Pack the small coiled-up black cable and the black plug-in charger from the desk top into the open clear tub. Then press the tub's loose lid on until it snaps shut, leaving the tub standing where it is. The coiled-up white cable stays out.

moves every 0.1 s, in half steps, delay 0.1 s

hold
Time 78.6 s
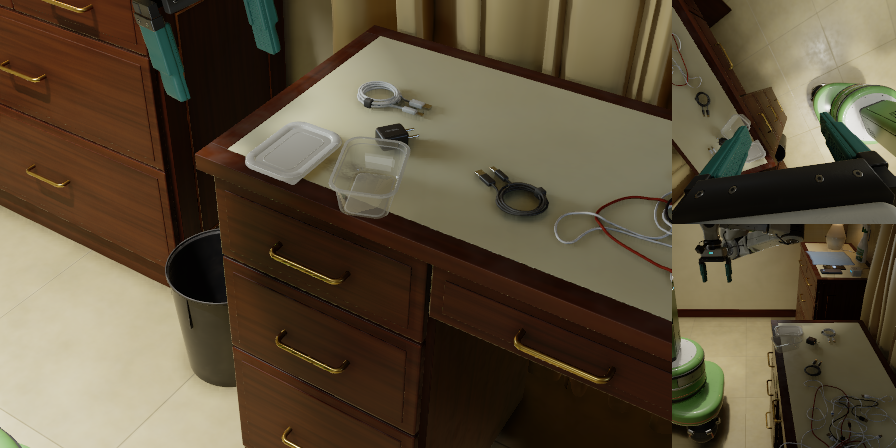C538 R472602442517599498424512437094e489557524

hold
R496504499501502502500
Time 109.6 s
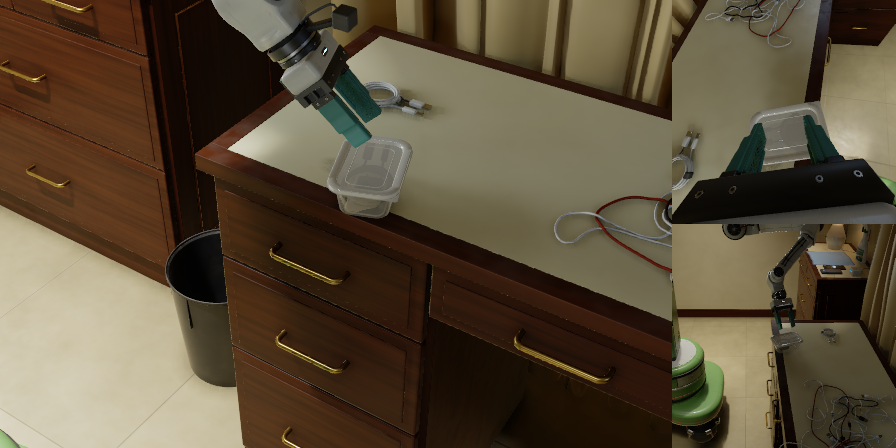C538 R509658507563576484476500403057e466555576

R477462506
R481466505
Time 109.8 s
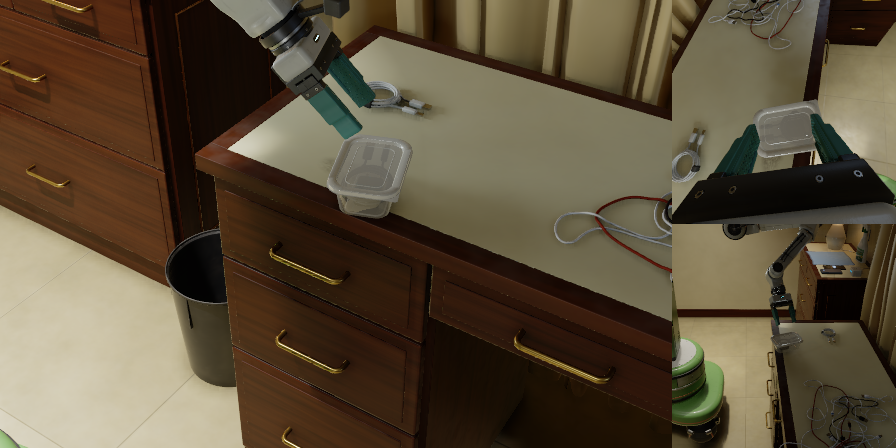C538 R507654508563576484475500403075e464551576

R486474502e484480509
R492486500e487492512
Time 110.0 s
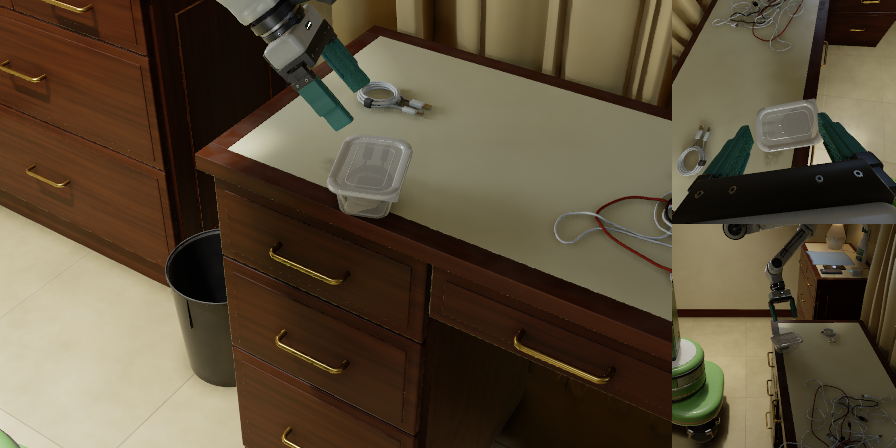C538 R504650509563576484476500403093e462547577

R496496501e493500506
R500500500e500500500
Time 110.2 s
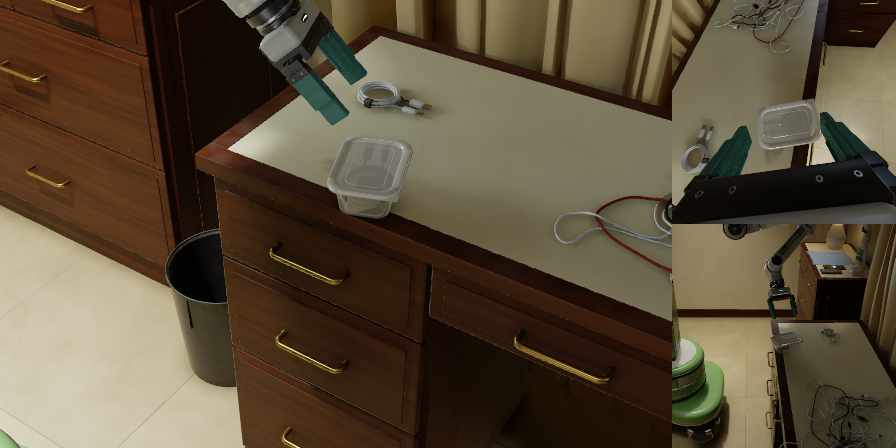C538 R503648509563576484476500403094e460546578

hold
hold
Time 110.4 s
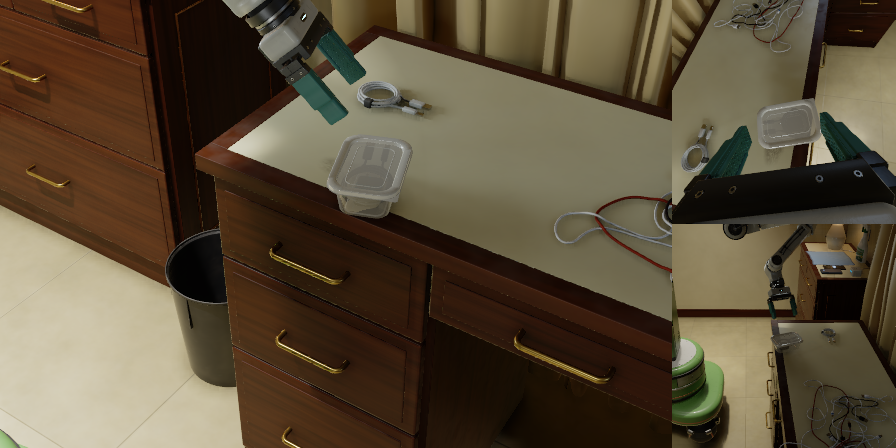C538 R503649509563576484476500403094e460546578

hold
hold
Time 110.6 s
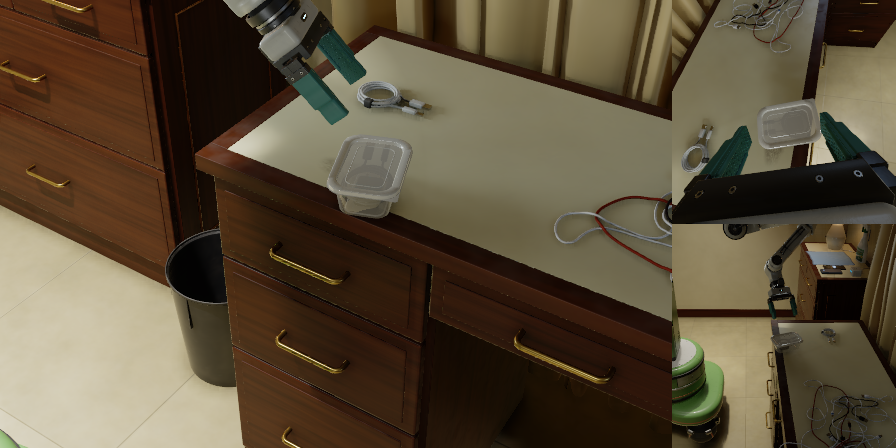C538 R503649509563576484476500403094e460546578

hold
hold
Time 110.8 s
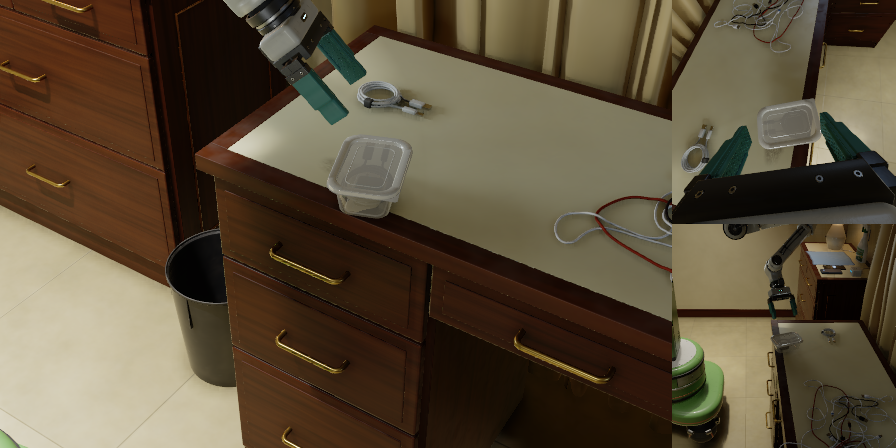C538 R503649509563576484476500403094e460546578

hold
hold
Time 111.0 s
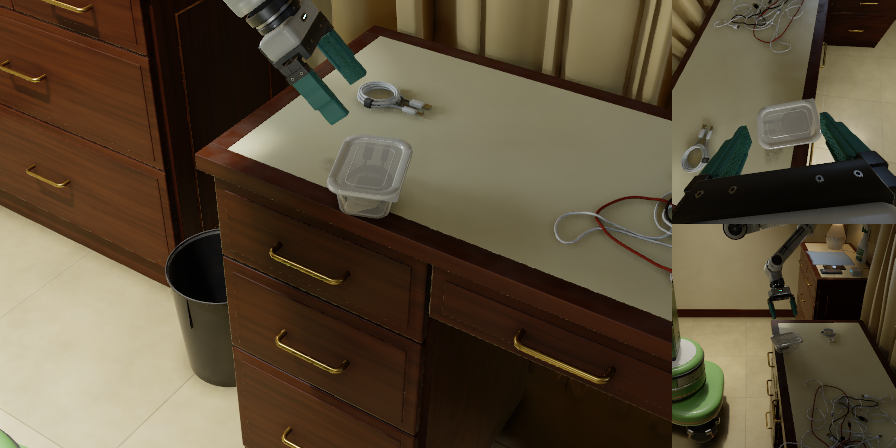C538 R503649509563576484476500403094e460546578

hold
hold
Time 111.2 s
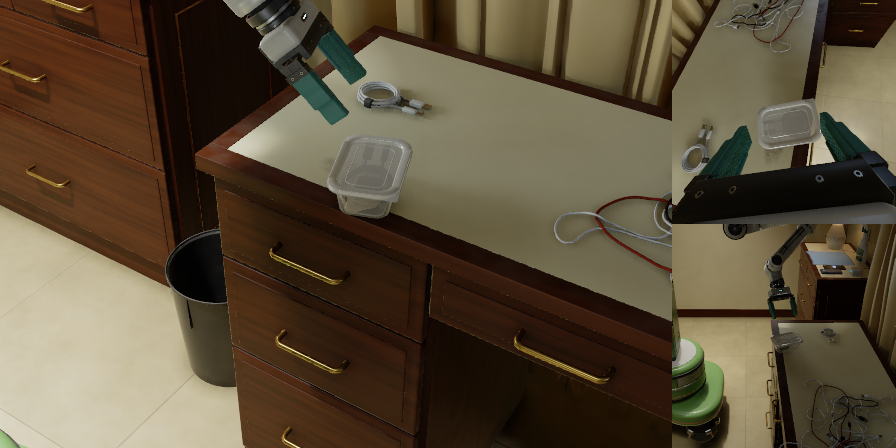C538 R503649509563576484476500403094e460546578

done
